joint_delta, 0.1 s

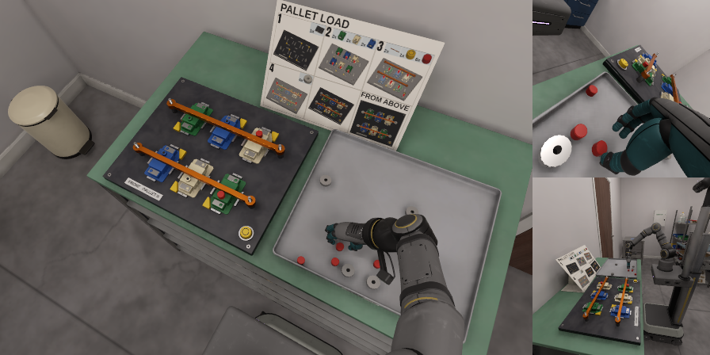R joints 54 33 47 111 16 53 -111, 418 18 51, 0 1 -100, 0 100 1, 30, tips 13 18 105, 20 60 106, 5 61 105. Torso joints 541. Base. Camera 162 25 869, 36 26 -90, 47 -88 -7

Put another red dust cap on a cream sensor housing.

R489524488500490479495500t500500500i500500500m500500500 B500500500
